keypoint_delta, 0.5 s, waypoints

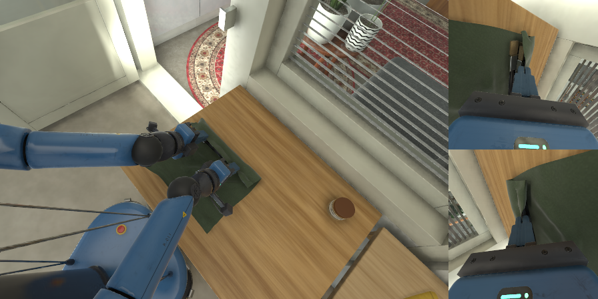R 90 645 250, 59 61 52, -46 79 -41, 2. L -10 633 351, 57 62 54, 45 -79 42, 2. Base. Camera 679, 9 90 43, 100 -9 0

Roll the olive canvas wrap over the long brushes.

R500502500504494504497505498 L500500500507489507494513495
